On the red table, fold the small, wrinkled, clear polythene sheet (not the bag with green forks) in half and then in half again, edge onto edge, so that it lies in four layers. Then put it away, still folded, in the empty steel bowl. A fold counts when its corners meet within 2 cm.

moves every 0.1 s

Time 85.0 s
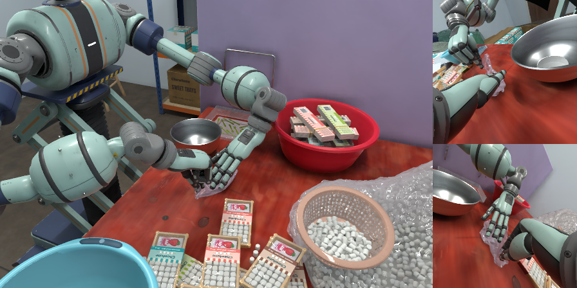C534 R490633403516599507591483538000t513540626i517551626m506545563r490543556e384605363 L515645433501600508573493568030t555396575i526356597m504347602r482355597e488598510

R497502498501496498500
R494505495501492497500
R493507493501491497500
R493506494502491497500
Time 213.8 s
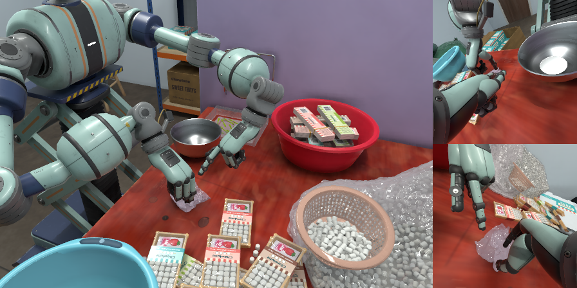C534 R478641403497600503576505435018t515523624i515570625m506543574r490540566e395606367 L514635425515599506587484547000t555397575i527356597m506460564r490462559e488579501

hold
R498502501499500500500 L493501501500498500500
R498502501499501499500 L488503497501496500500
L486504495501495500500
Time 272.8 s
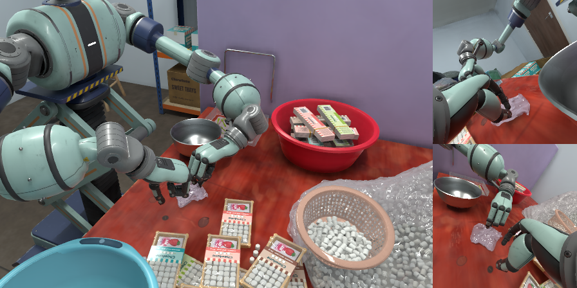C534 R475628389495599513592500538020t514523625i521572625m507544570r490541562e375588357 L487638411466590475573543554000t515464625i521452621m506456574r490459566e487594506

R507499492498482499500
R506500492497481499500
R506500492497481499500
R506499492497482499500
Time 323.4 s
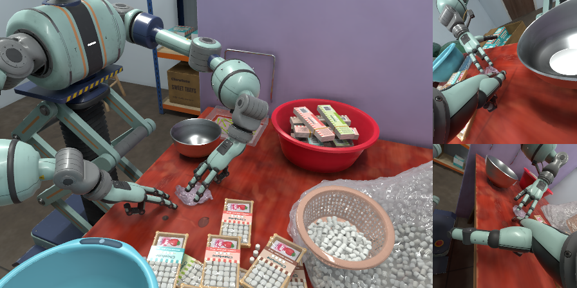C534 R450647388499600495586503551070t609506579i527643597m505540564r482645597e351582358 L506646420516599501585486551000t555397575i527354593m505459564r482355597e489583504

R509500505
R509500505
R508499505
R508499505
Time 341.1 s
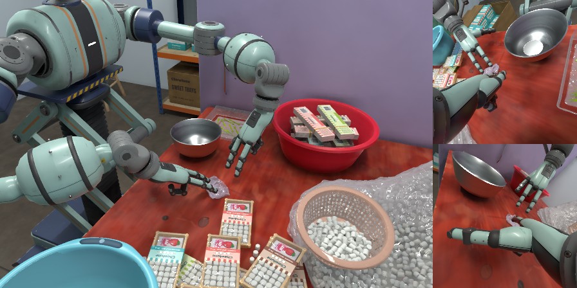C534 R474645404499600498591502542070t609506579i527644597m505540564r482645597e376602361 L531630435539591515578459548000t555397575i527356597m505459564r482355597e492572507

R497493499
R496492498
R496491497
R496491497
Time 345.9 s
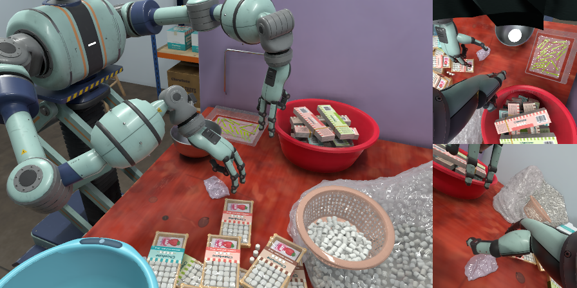C534 R502629407500600500592500461033t585520602i522601624m506535574r482593624e412606374 L549598445567567532556426536000t555397575i527356597m505459564r482355597e489552505

Rt483496511i499484503r502483501
Rt489489507i499493501r505500498
Rt481504510i499484500r504490499
Rt482511508i500485500r501486499
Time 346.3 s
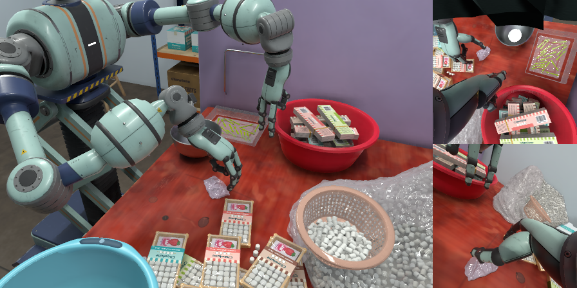C534 R502629407500600500592500461027t566517614i521583626m506535574r487581624e412606374 L549598445567567532556426536000t555397575i527356597m505459564r482355597e489552505

Rt482512508i501487501r499484498
Rt483506506i500489500r500484496
Rt483502505i500489500r502485495
Rt483501503r502486494
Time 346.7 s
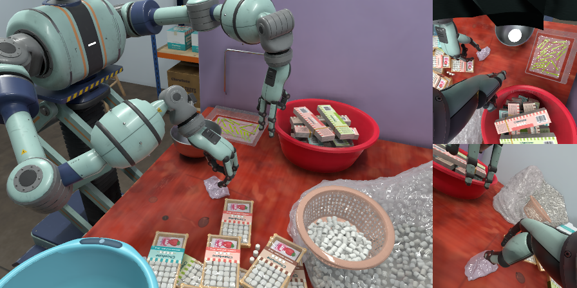C534 R502629407500600500592500461011t542525623i521568626m506535574r487559619e412606374 L549598445567567532556426536000t555397575i527356597m505459564r482355597e489552505

Rt483501502r502486493
Rt483501501r502487492
Rt483501501r502488492
Rt487501500r502488491
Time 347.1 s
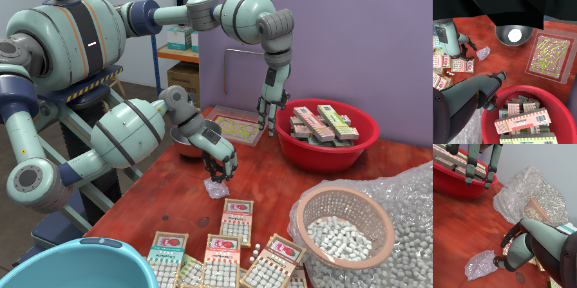C534 R502629407500600500592500461008t520527625i521566626m506535574r490542609e412606374 L549598445567567532556426536000t555397575i527356597m505459564r482355597e489552505

Rr501489490
Rr501490490
R499499501500501500500r501491489
R498501504500508500500r501493490
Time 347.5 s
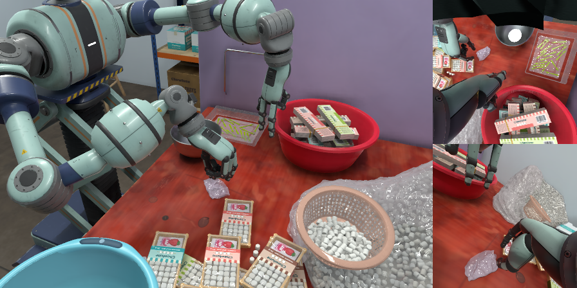C534 R502629407500600500592500461008t515527624i521566626m506535574r491530597e412606374 L549598445567567532556426536000t555397575i527356597m505459564r482355597e489552505

R497502508500515500500r501496492
R496502510500519500500r501499494e517504514
R496502510499520500500r500500495
R497502509499519500500r500500495
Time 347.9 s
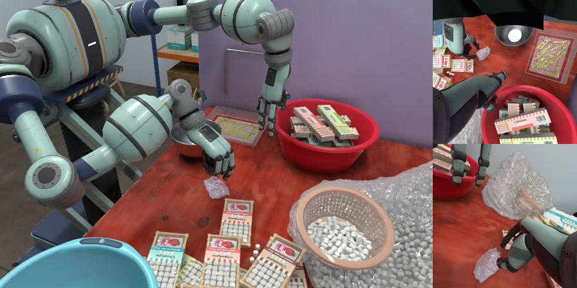C534 R501630411500600500577500436008t515527624i521566626m506535574r492526586e417608379 L549598445567567532556426536000t555397575i527356597m505459564r482355597e489552505

R497503510500519500500r500500495
R497502510500519500500r500501495
R497502510500518500500r500501495
R497501506500511500500r500501496
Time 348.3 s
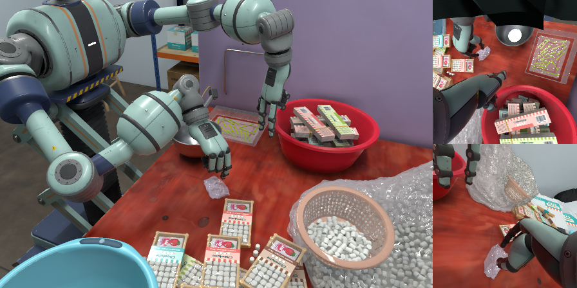C534 R500631415500600500557500418008t515527624i521566626m506535574r492527579e423611386 L549598445567567532556426536000t555397575i527356597m505459564r482355597e489552505

Rr500501496
Rr500502496
R499499501r500502496
Rt500504500i500496499r499502496
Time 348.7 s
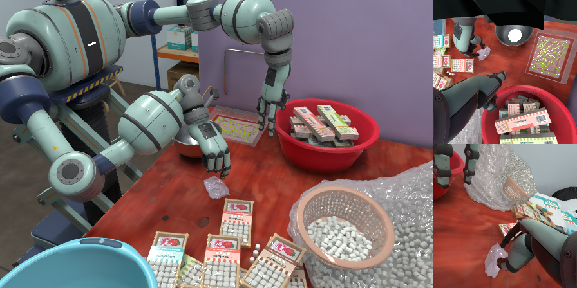C534 R500631415500600500557500418007t515528624i521565626m506535574r492530574e424611387 L549598445567567532556426536000t555397575i527356597m505459564r482355597e489552505

Rr499502496
Rr499502496
hold
hold
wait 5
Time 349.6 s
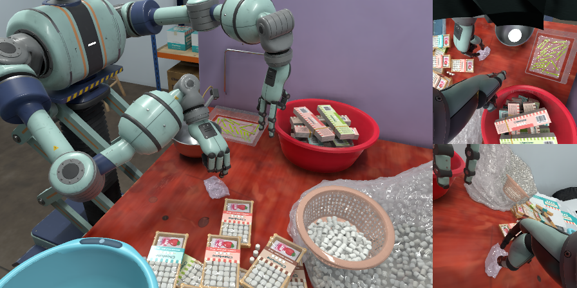C534 R500631415500600500557500418002t515531624i521562625m506535574r490532570e424611387 L549598445567567532556426536000t555397575i527356597m505459564r482355597e489552505

R499504499500503500500
R500509498500505500500
R500511497500506500500
R501510497499505500500
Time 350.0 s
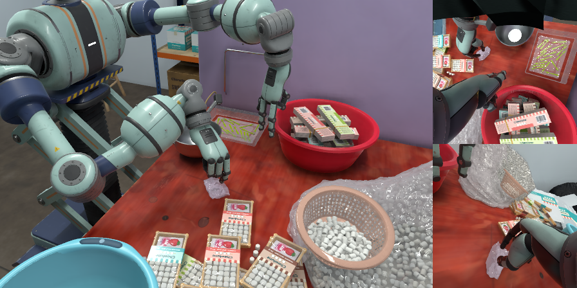C534 R501635414500600500551500414002t515531624i521562625m506535574r490532570e424613388 L549598445567567532556426536000t555397575i527356597m505459564r482355597e489552505

R500508499499504500500
R499506500500502500500
R499505500
R499505500
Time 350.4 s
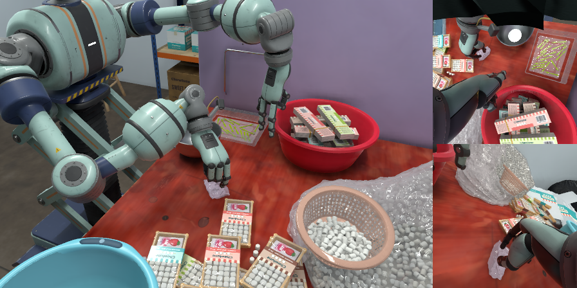C534 R501638414500600500549500413002t515531624i521562625m506535574r490532570e424614389 L549598445567567532556426536000t555397575i527356597m505459564r482355597e489552505

R499504500
R499504500
R499504500
R499504501
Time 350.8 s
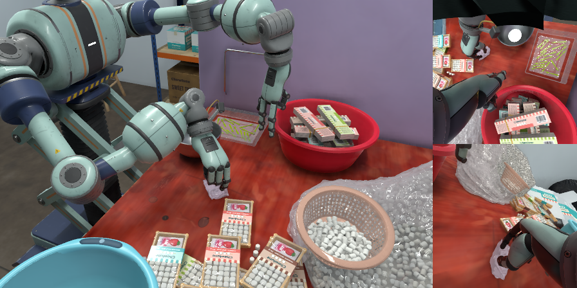C534 R501641414500600500549500413002t515531624i521562625m506535574r490532570e423615389 L549598445567567532556426536000t555397575i527356597m505459564r482355597e489552505

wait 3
R499499500
hold
R499498500
hold
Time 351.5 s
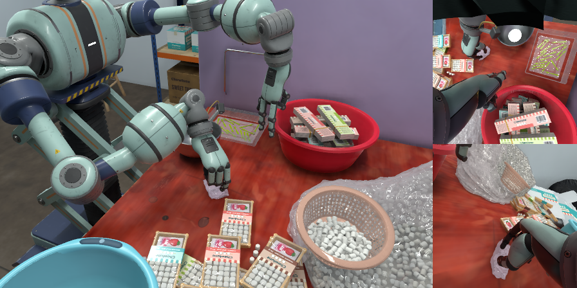C534 R501641414500600500549500413002t515531624i521562625m506535574r490532570e423615389 L549598445567567532556426536000t555397575i527356597m505459564r482355597e489552505

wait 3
R499500501
R499501500
R499501500
R498501500
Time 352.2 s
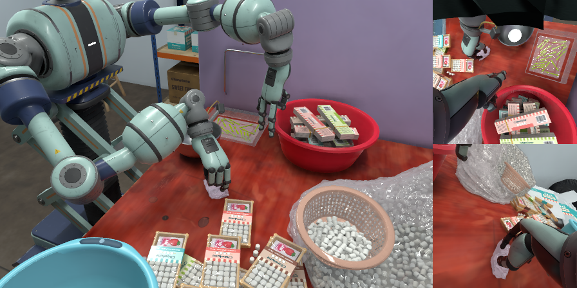C534 R501641414500600500549500413002t515532624i521562625m506535574r490532570e423615389 L549598445567567532556426536000t555397575i527356597m505459564r482355597e489552505

hold
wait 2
Rt500488500i500510500
hold
Ri500511500
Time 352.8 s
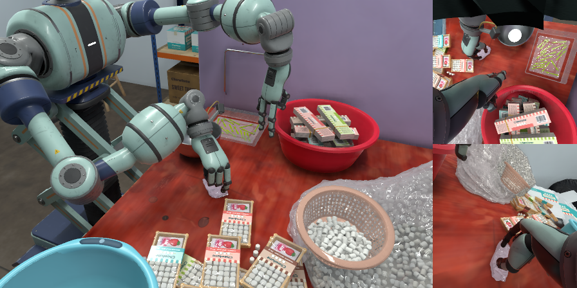C534 R501641413500600500549500413009t516527624i521567625m506535574r490532570e423616389 L549598445567567532556426536000t555397575i527356597m505459564r482355597e489552505

R499500501
hold
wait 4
R499499501
R499497500
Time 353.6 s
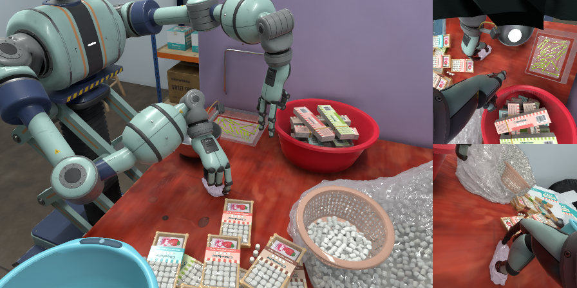C534 R501641414500600500549500413019t515521624i521575625m506535574r490532570e423615390 L549598445567567532556426536000t555397575i527356597m505459564r482355597e489552505

R499495500
R499494500
R499494501
R499494501
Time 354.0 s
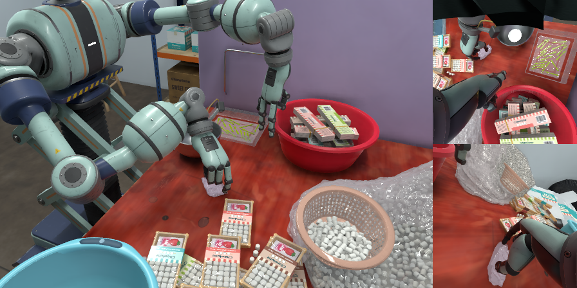C534 R501640413500600500549500413020t515520624i521575625m506535574r490532570e423615389 L549598445567567532556426536000t555397575i527356597m505459564r482355597e489552505

R499499500
hold
hold
hold
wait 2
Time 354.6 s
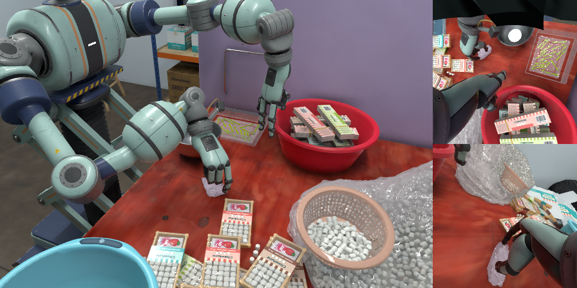C534 R501639413500600500549500413020t515520624i521575625m506535574r490532570e423615389 L549598445567567532556426536000t555397575i527356597m505459564r482355597e489552505

R493482498e504483490
R488468496e505461476
R490474496e505466481
R495490499
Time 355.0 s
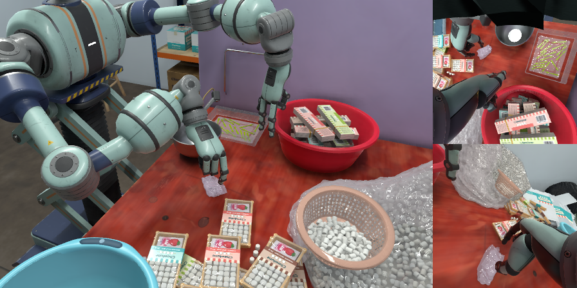C534 R498631412500600499549499413020t515520624i521575625m506535574r490532570e424604382 L549598445567567532556426536000t555397575i527356597m505459564r482355597e489552505

hold
hold
Rt500506500i500497500
Rt500517501
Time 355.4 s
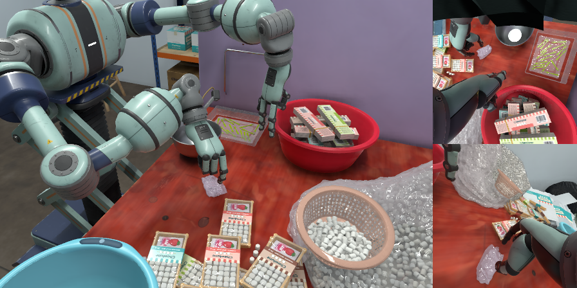C534 R498631412500600500549500413020t515520624i521575625m506535574r490532570e424604382 L549598445567567532556426536000t555397575i527356597m505459564r482355597e489552505

Rt500517500
hold
hold
hold
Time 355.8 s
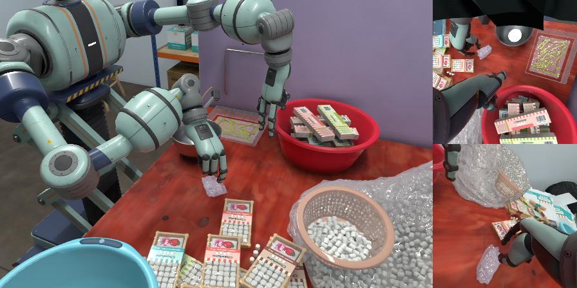C534 R498631412500600500549500413001t516537624i521572625m506535574r490532570e424604382 L549598445567567532556426536000t555397575i527356597m505459564r482355597e489552505

hold
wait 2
R500500499500494500500
R502500498500487499500
R502500497500485499500
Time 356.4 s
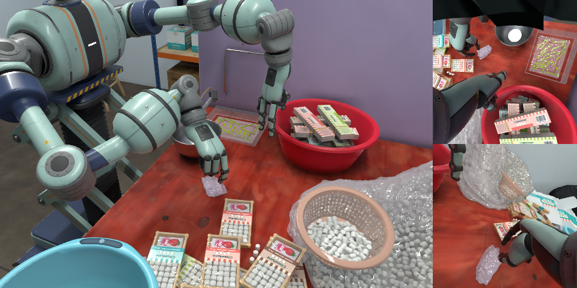C534 R499631412500600500556500417000t516538624i521572625m506535574r490532570e422603380 L549598445567567532556426536000t555397575i527356597m505459564r482355597e489552505

R502500497500485499500
R502500498499485499500
R502501498499485499500
R502501498500485499500
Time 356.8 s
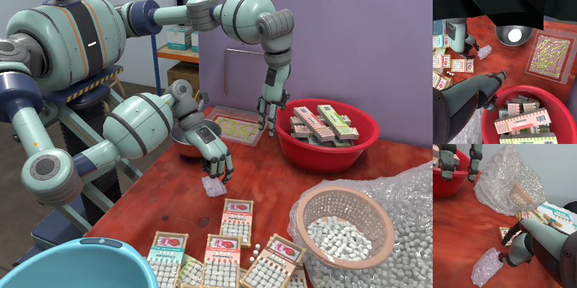C534 R500632410501600499573498432000t516538624i521572625m506535574r490532570e417603376 L549598445567567532556426536000t555397575i527356597m505459564r482355597e489552505

R501500497500485499500
R502500498500485499500e492495493
R502500498500485499500
R502500498500485499500
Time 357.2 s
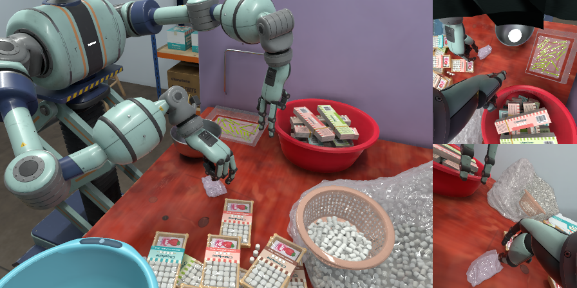C534 R501632409502600499585498448000t516538624i521572625m506535574r490532570e412600372 L549598445567567532556426536000t555397575i527356597m505459564r482355597e489552505

R501501498500485499500
R502501497499485499500
R502500498499485499500
R501500498500485499500
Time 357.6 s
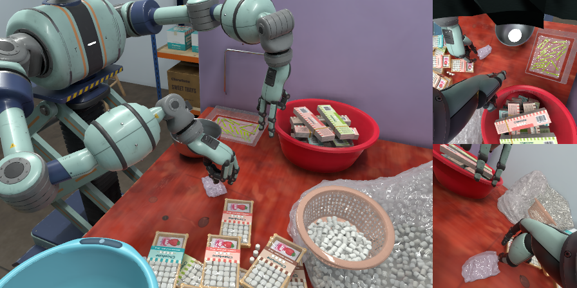C534 R503633408504600499596496471000t516538624i521572625m506535574r490532570e408599369 L549598445567567532556426536000t555397575i527356597m505459564r482355597e489552505

R501500499500486499500
R500500499500492500500
hold
hold
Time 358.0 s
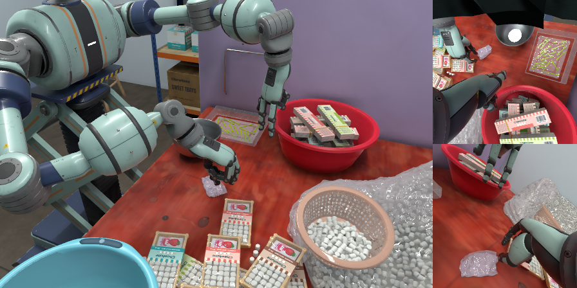C534 R503633407504600500599496484000t516538624i521572625m506535574r490532570e406599368 L549598445567567532556426536000t555397575i527356597m505459564r482355597e489552505

hold
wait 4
R499504502500500501500
R498508502501500503500
R498509502501500503500
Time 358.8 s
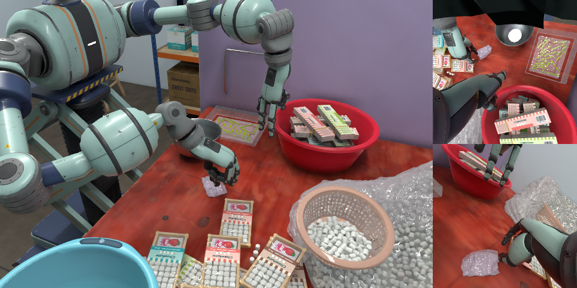C534 R503635408502600500599498484000t516538624i521572625m506535574r490532570e406599368 L549598445567567532556426536000t555397575i527356597m505459564r482355597e489552505

R499508501500500502500
R499506501
R499505500
R499505500
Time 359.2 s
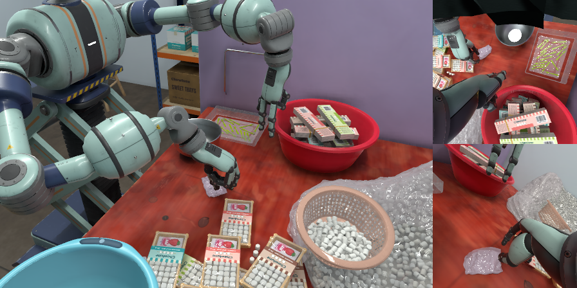C534 R503638408500600500599500484000t516538624i521572625m506535574r490532570e406600369 L549598445567567532556426536000t555397575i527356597m505459564r482355597e489552505

R499505501
R499505501
R500504501
R500502500
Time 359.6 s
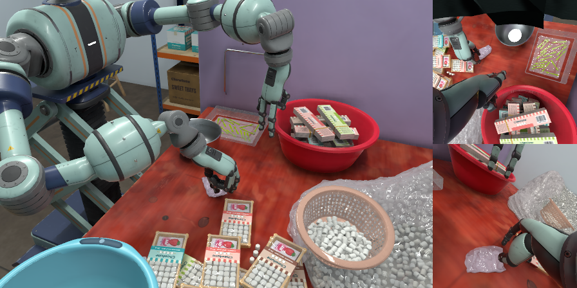C534 R503641408500600500599500484000t516538624i521572625m506535574r490532570e406602369 L549598445567567532556426536000t555397575i527356597m505459564r482355597e489552505

hold
hold
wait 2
R498500501
hold
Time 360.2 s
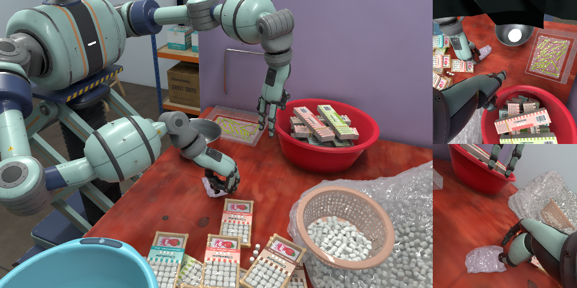C534 R503641408500600500599500484000t516538624i521572625m506535574r490532570e406602369 L549598445567567532556426536000t555397575i527356597m505459564r482355597e489552505

R499501501
hold
hold
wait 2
Ri500493501
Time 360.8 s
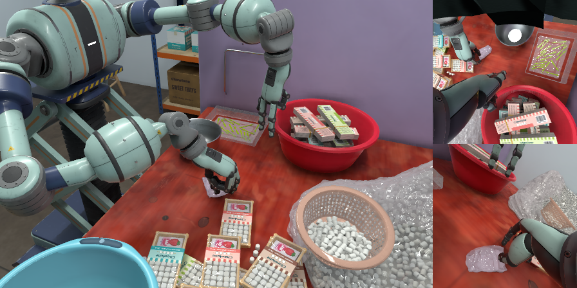C534 R503641408500600500599500484000t516538624i521572625m506535574r490532570e406602369 L549598445567567532556426536000t555397575i527356597m505459564r482355597e489552505

Ri501493501
Ri501493501
Ri500493500
Ri500493500
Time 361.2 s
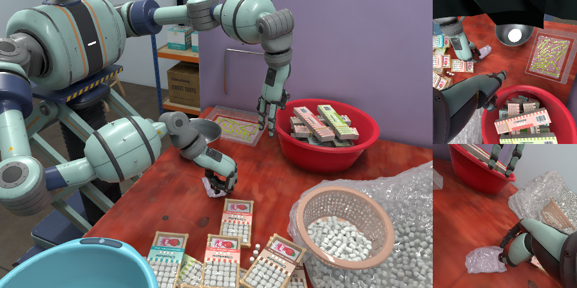C534 R503641408500600500599500484000t516538624i522564626m506535574r490532570e406602369 L549598445567567532556426536000t555397575i527356597m505459564r482355597e489552505

Ri500493500
Ri499493499
Ri499490498
hold
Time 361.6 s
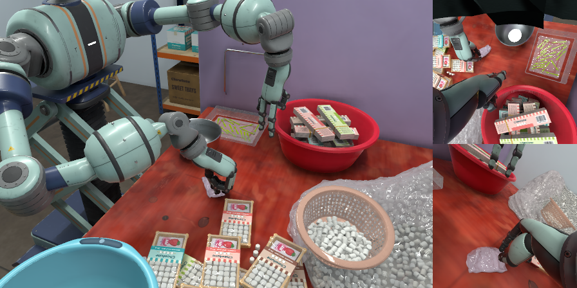C534 R503641408500600500599500484000t515538624i521555626m506535574r490532570e406602369 L549598445567567532556426536000t555397575i527356597m505459564r482355597e489552505

Ri499495499
hold
hold
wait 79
Ri500507501
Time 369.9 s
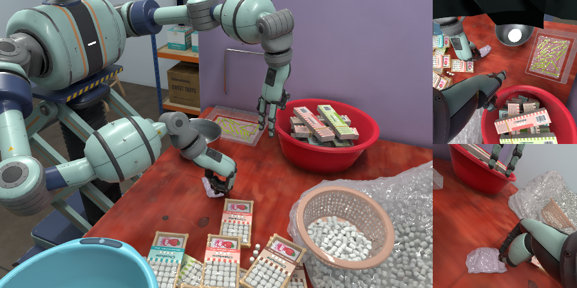C534 R503641408500600500599500484000t515538624i520551625m506535574r490532570e406602369 L549598445567567532556426536000t555397575i527356597m505459564r482355597e489552505

hold
Ri500507501
Ri500507500
Ri500507500
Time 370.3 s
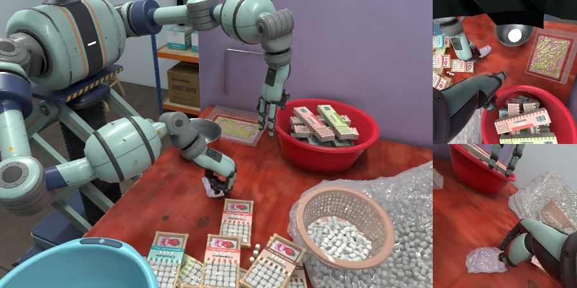C534 R503641408500600500599500484000t515538624i520558626m506535574r490532570e406602369 L549598445567567532556426536000t555397575i527356597m505459564r482355597e489552505

Ri500507500
Ri500507499
Ri500507499
Ri500509499
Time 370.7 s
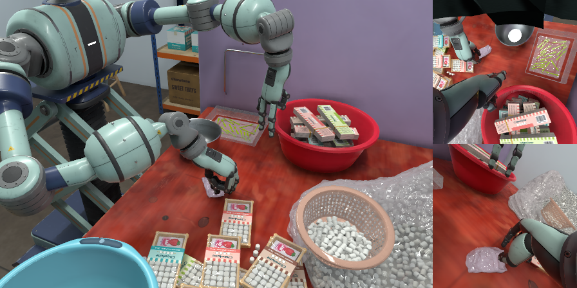C534 R503641408500600500599500484000t515538624i520567625m506535574r490532570e406602369 L549598445567567532556426536000t555397575i527356597m505459564r482355597e489552505

Ri501506500
Ri501503501
Ri500500501
hold
R499497500
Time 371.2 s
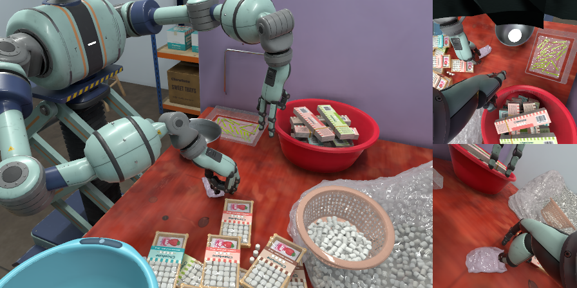C534 R503641408500600500599500484001t515538624i521573625m506535574r490532570e406602369 L549598445567567532556426536000t555397575i527356597m505459564r482355597e489552505

R499495500
R499493500
R499493501
R499493501
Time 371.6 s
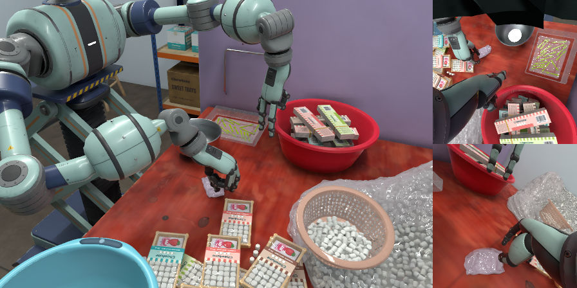C534 R503639408500600500599500484001t516538624i521573625m506535574r490532570e406601369 L549598445567567532556426536000t555397575i527356597m505459564r482355597e489552505

R499493501
R499491500
R499489499
R500488498
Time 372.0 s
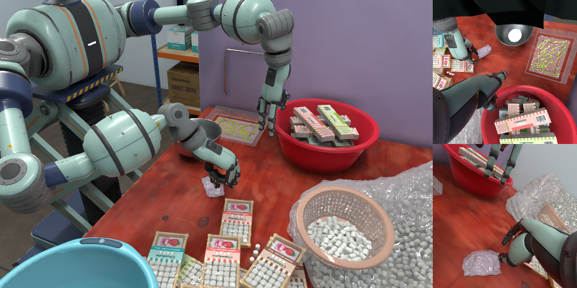C534 R503635408500600500599500484001t516538624i521573625m506535574r490532570e407600369 L549598445567567532556426536000t555397575i527356597m505459564r482355597e489552505

R500488498
hold
hold
hold
R499499501t500497501i501492501
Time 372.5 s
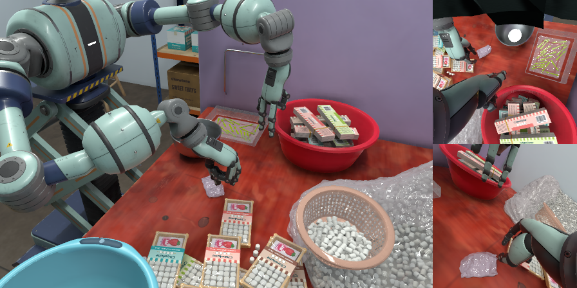C534 R504633407500600500599500484001t516538624i521573625m506535574r490532570e407599368 L549598445567567532556426536000t555397575i527356597m505459564r482355597e489552505

hold
Rt500498500i500491500
Ri500494499
hold
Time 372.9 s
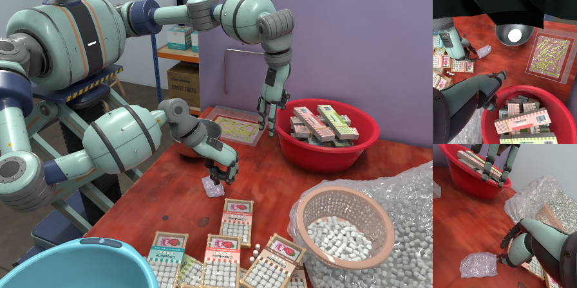C534 R504633407500600500599500484000t515536625i521563626m506535574r490532570e408599369 L549598445567567532556426536000t555397575i527356597m505459564r482355597e489552505

hold
hold
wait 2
R496499502500506500500
R492499503500512500500
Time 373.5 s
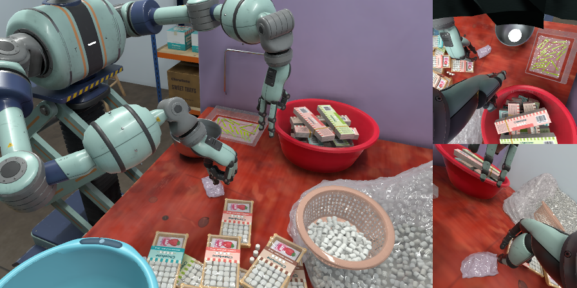C534 R503633408500600500598500478000t515536624i522561625m506535574r490532570e408599369 L549598445567567532556426536000t555397575i527356597m505459564r482355597e489552505

R491499504500515500500
R492499504500516500500
R493499504500516500500
R492499505500515500500
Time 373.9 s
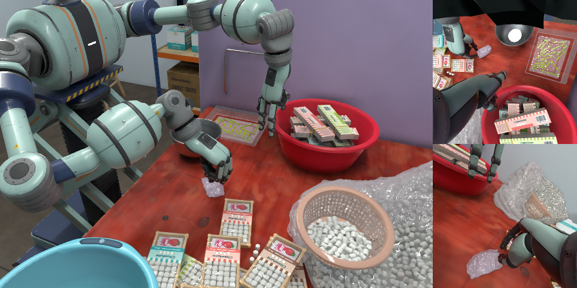C534 R500633409500600500591500458000t515536624i522561625m506535574r490532570e410601371 L549598445567567532556426536000t555397575i527356597m505459564r482355597e489552505

R492499505500515500500
R492499504500515500500
R492500504500515500500e513502509
R493500504500516501500
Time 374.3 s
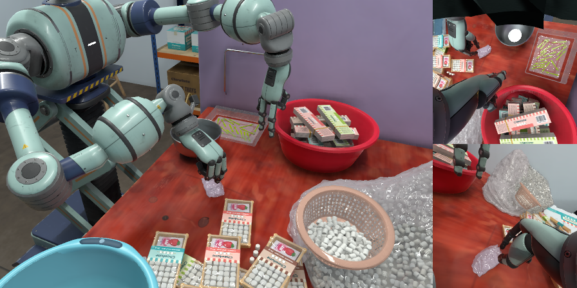C534 R497633411501600501577500437000t515536624i522561625m506535574r490532570e413602373 L549598445567567532556426536000t555397575i527356597m505459564r482355597e489552505

R493499504499516501500
R493499504499515500500
R493499504500515500500
R493499504500514500500
